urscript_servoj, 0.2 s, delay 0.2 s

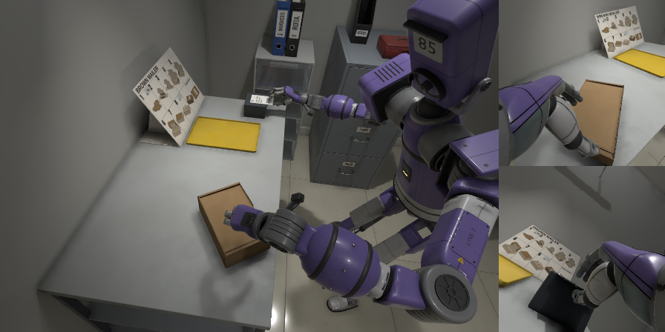R joints -8 32 46 86 -15 29 61, 356 -623 80, 83 -23 -50, 48 -13 86, 23, tips 16 30 123, 24 68 125, 6 68 125, -10 40 64. L joints 99 48 -66 86 99 -61 6, 578 134 175, -22 -36 -91, -85 53 0, 83, tips 15 2 124, 21 -96 126, 4 -96 125, -12 -96 121. Torso joints 422. Base. Camera 669 536 805, -13 -69 -71, -99 14 4
servoj([-0.1370, 0.5625, 0.8069, 1.4925, -0.2643, 0.5098, 1.0635]) # right
rq_move(194) # right
set_thumb([0.016, 0.030, 0.123]) # right
set_index([0.024, 0.068, 0.125]) # right
set_middle([0.006, 0.068, 0.125]) # right
set_ring([-0.010, 0.040, 0.064]) # right
servoj([1.7263, 0.8373, -1.1534, 1.4934, 1.7192, -1.0601, 0.1110]) # left
rq_move(34) # left
set_thumb([0.015, 0.002, 0.124]) # left
set_index([0.021, -0.096, 0.126]) # left
set_middle([0.004, -0.096, 0.125]) # left
set_ring([-0.012, -0.096, 0.121]) # left
set_torso([0.422])
set_base([0.000, 0.000, 0.0000])

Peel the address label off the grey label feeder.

rq_move(213) # right
set_thumb([0.015, 0.033, 0.124]) # right
set_index([0.024, 0.062, 0.126]) # right
set_middle([0.006, 0.062, 0.125]) # right
set_ring([-0.010, 0.040, 0.066]) # right
servoj([1.7268, 0.8364, -1.1536, 1.4922, 1.7195, -1.0615, 0.1114]) # left
rq_move(128) # left
set_thumb([0.015, -0.018, 0.124]) # left
set_index([0.021, -0.078, 0.126]) # left
set_middle([0.004, -0.077, 0.125]) # left
set_ring([-0.012, -0.075, 0.121]) # left
